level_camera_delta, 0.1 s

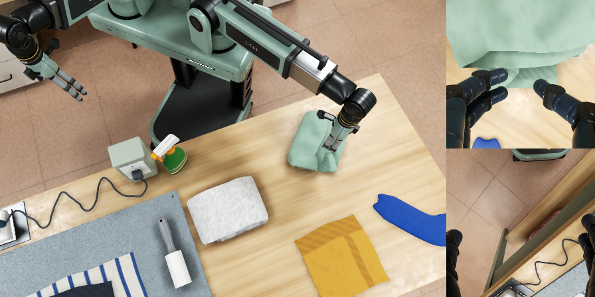R -509 872 516, 0 100 0, 91 0 -41, 126, tips 0 -75 146, 12 74 147, -12 74 147. L 330 1020 395, 0 100 -1, 49 1 87, 27, tips 0 23 146, 12 -22 147, -12 -22 147. Camera 2008, -2 94 34, 100 2 0

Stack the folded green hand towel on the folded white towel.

R500500500 L498497519501524500499t500500500i500500500m500500500
